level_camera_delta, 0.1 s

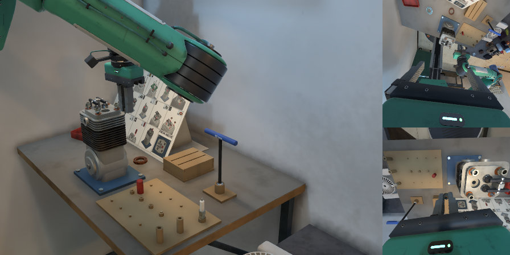R -183 372 1072, 0 100 0, -74 0 67, 11. L -169 52 1317, -28 83 -48, 79 -9 -61, 110. Base. Camera 610, 0 38 93, 100 1 0

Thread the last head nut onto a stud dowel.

R466471542500508500497 L500500500 B500500500
